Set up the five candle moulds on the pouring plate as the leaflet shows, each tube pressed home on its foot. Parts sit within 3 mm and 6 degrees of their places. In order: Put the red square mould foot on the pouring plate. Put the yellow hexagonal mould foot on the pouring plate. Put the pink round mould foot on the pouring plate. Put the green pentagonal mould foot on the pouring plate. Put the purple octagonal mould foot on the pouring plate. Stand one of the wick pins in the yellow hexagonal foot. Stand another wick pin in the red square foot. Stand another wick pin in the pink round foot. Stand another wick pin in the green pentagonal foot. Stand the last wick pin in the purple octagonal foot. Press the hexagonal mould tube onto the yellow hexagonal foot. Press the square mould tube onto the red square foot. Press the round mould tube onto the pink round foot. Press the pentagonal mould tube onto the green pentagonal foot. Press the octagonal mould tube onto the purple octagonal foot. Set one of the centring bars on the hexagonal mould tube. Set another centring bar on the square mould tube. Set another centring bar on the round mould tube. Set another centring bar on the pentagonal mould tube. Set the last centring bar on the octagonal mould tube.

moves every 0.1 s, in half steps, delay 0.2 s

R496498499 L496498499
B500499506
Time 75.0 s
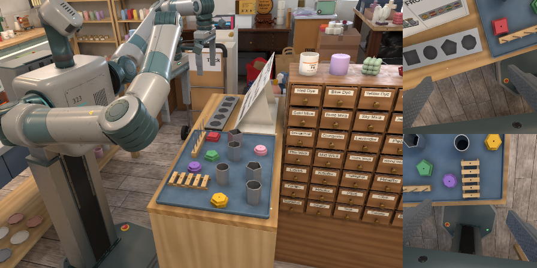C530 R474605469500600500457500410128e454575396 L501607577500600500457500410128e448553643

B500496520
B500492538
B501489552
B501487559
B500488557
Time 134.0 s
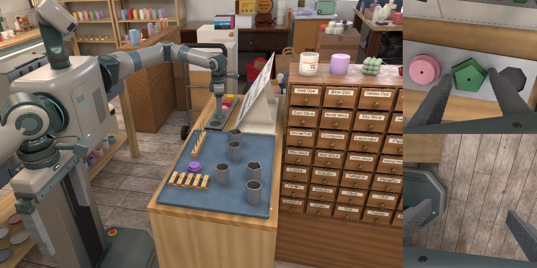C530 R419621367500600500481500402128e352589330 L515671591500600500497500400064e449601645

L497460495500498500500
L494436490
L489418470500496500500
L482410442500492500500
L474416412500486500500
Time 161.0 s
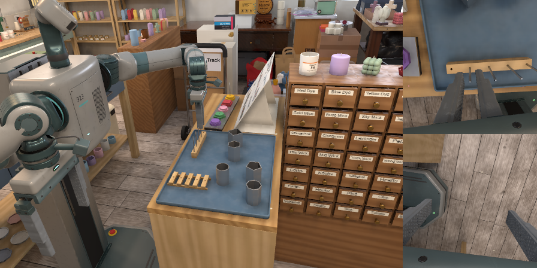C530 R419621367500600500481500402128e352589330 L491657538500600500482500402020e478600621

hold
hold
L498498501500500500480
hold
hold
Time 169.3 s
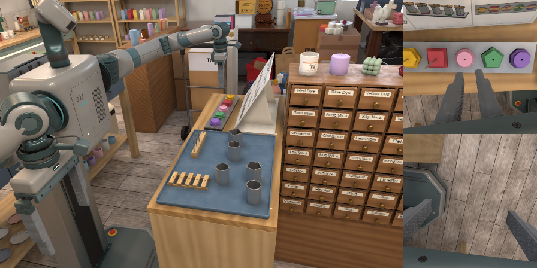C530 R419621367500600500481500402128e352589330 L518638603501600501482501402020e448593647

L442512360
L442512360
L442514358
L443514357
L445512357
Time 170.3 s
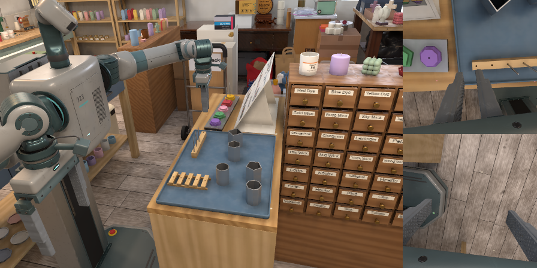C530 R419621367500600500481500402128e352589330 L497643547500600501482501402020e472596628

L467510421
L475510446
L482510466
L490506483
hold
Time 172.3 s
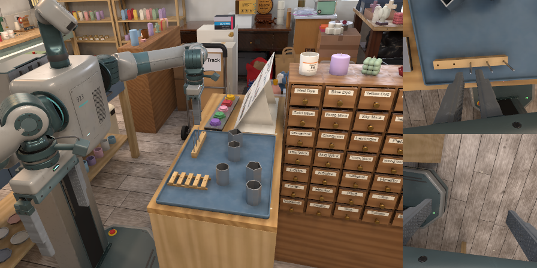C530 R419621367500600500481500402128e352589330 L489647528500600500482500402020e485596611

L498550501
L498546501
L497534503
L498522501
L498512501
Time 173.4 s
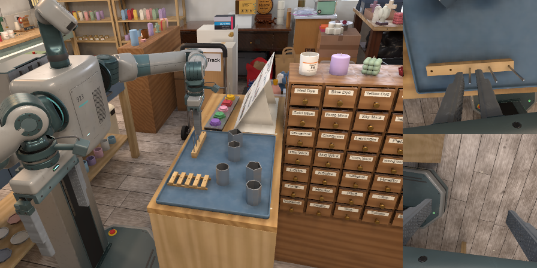C530 R419621367500600500481500402128e352589330 L488658528500600500482500402020e485603612

hold
hold
L499490502
L499480504
L498456501
L499432502
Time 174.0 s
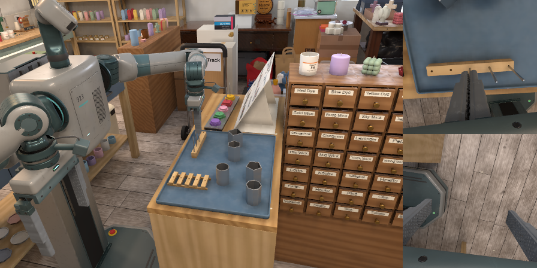C530 R419621367500600500481500402128e352589330 L489658528500600500482500402002e485603612

L508426525
L521436559
L533456594
L541474617
L544486623
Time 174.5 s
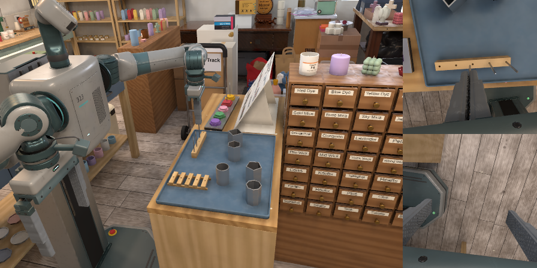C530 R419621366500600500481500402128e352589330 L490647531500600500482500402003e484597614

L546494624
L546496624
L547496626
L547496628
L546498630
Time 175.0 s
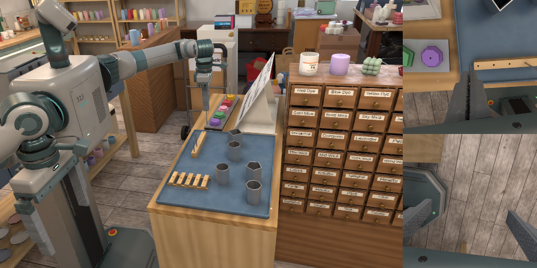C530 R419621367500600500481500402128e352589330 L499643554499600500482499402003e469596631

L546500630
L548500631
L549500629e447490536
L547498626
L543496619
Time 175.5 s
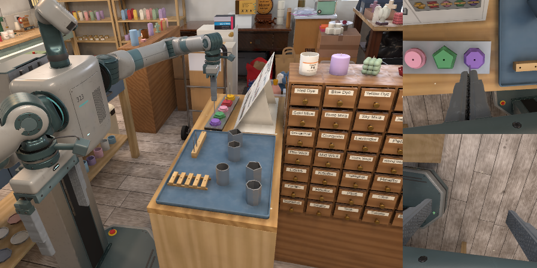C530 R419621367500600500481500402128e352589330 L509643579499600499482499402003e455595642

L539494610
L531498593
L526500573
L518504550
L511504530
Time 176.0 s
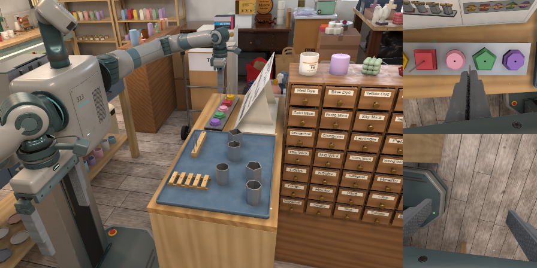C530 R419621367500600500481500402128e352589330 L518643603499600499482499402003e448594646

L504504516
hold
hold
hold
hold
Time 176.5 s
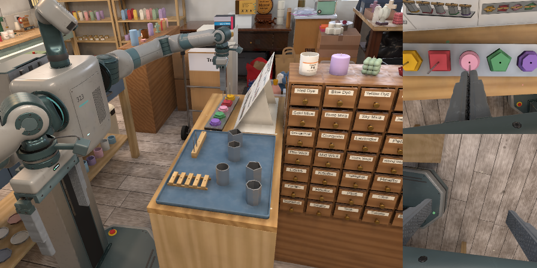C530 R419621367500600500481500402128e352589330 L521644609500600500482500402003e447594647

hold
hold
L497498497
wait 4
L498500499
L500506500
L499510502
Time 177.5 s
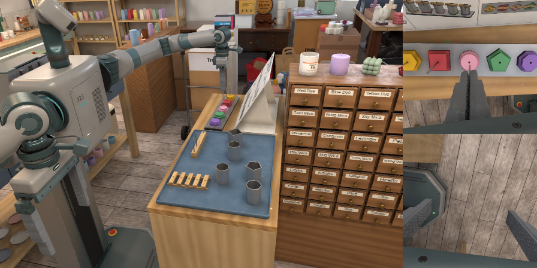C530 R419621367500600500481500402128e352589330 L521644609500600500482500402003e447594647

L499512502
L498514501
L498514501
L498514501
L498514499
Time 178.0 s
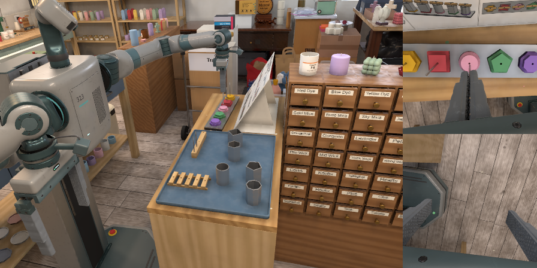C530 R419621367500600500481500402128e352589330 L521647609500600500482500402003e447594647

L498514499
L498512499
L498512501
L498512501
L498514499
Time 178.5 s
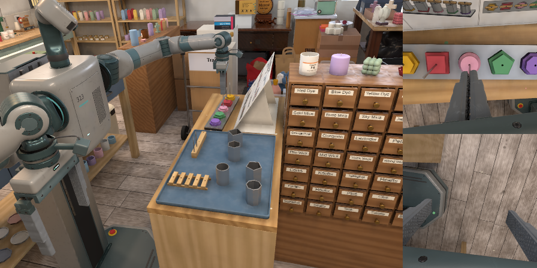C530 R419621367500600500481500402128e352589330 L521650609500600500482500402003e446595647

L498514499
L498514499
L498514499
L498512499
L498512499
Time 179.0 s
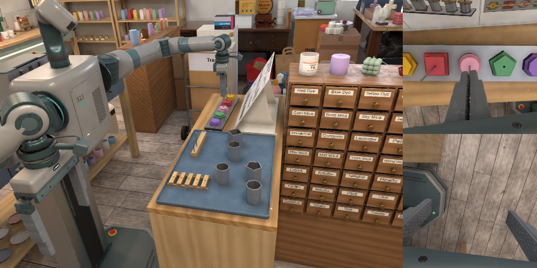C530 R419621367500600500481500402128e352589330 L521653609500600500482500402003e446596647

L498508499
hold
hold
hold
L498500499500500500517
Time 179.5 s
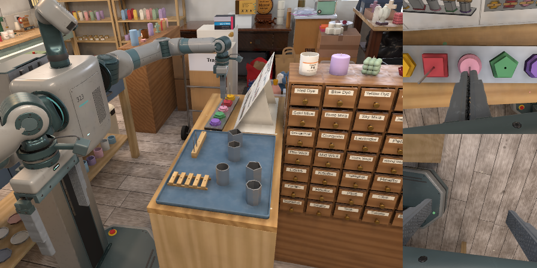C530 R419621367500600500481500402128e352589330 L521655609500600500482500402003e446596648

hold
hold
hold
hold
L498488499
L498474499
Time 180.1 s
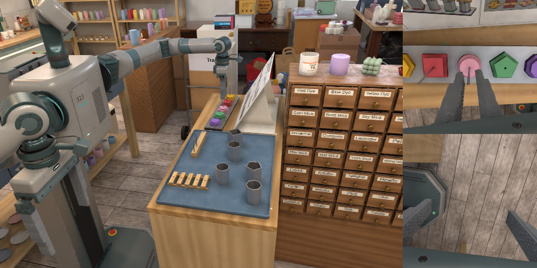C530 R419621367500600500481500402128e352589330 L521655609500600500482500402020e446596647

L498448499
L496422499
L486416474
L473424437
L460450400500500500500
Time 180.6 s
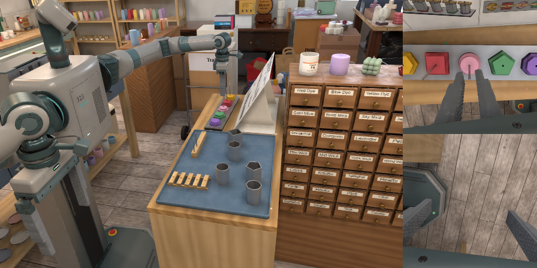C530 R419621367500600500481500402128e352589330 L521649609500600500482500402020e446595647

L450476375
L447496364
L444506361e549502470
L444510361
L444510361
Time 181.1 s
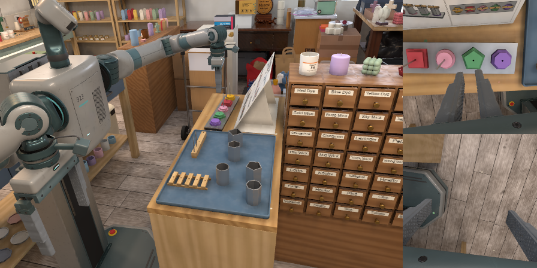C530 R419621367500600500481500402128e352589330 L514639591501600501482501402020e452594644

L444510359
L445512357
L444512359
L444512359e586508419
Re502500499 L442510360e586496411
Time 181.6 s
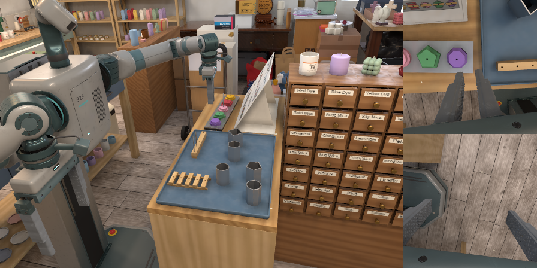C530 R419621367500600500481500402128e352589330 L503641563501600501482501402020e464595635

Re502504499 L440508360e586478403
L442508369e582478400
Re504500499 L447506380
L456506399498500499500
L466506418
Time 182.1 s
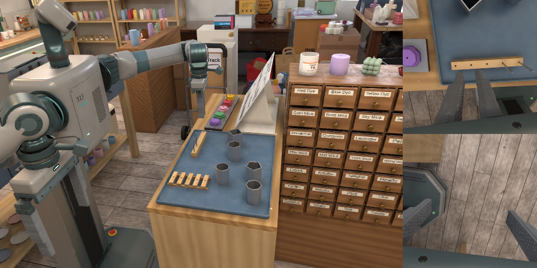C530 R419621367500600500481500402128e352589330 L492644535500600501482501402020e482594617

L476510444
L486510465
L494508484
hold
hold
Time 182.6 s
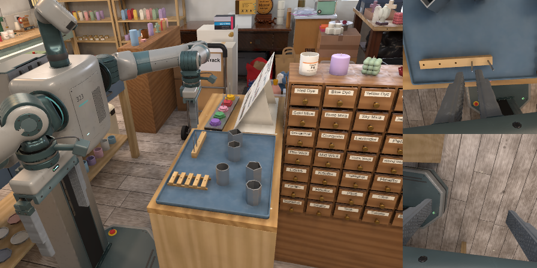C530 R419621367500600500481500402128e352589330 L486646519501600500482501402020e491593602

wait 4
L499498504
hold
hold
L499500504
hold
hold
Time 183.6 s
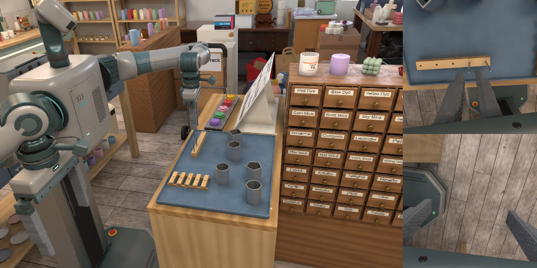C530 R419621367500600500481500402128e352589330 L486646518500600500482500402020e491593601

hold
L499506504
L501516504
L501532504
L501546504
L499552502
L499546502
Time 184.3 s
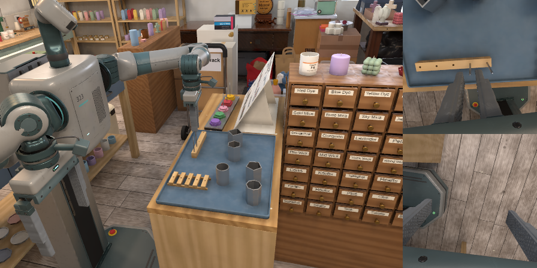C530 R419621367500600500481500402128e352589330 L486649519500600500482500402020e491595602

L498536501
L499522502500500500500
L497512503
hold
hold
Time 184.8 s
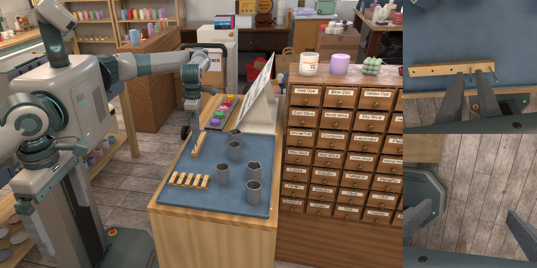C530 R419621367500600500481500402128e352589330 L486657519500600500482500402020e490600602

L499500502
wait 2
L498498501500500500480
hold
L498498501
hold
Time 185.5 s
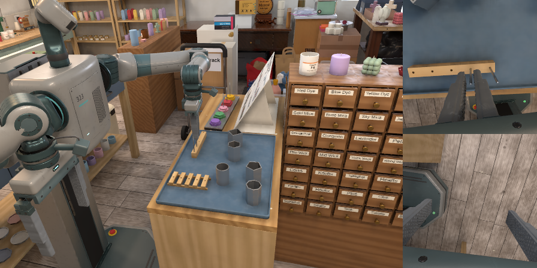C530 R419621367500600500481500402128e352589330 L486658519500600500482500402003e490601603

L499496502
L499484502
L499468502
L499442502
L501428513
L513430543
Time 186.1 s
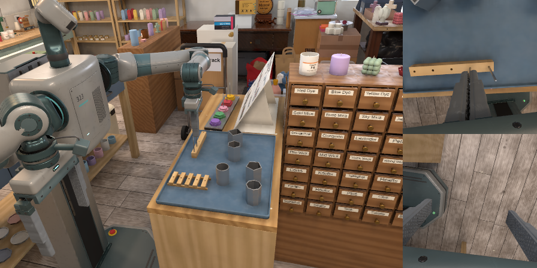C530 R419621367500600500481500402128e352589330 L486655518500600500482500402002e491600602

L528446576
L540468606
L546484624
L548494633
L549496633
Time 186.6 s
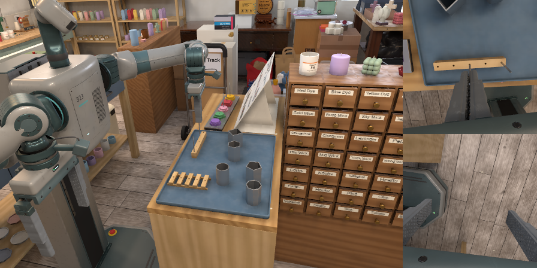C530 R419621367500600500481500402128e352589330 L491644530500600500482500402003e486593611

L548498633
L548498633
L546498632
L546498632
L546498630
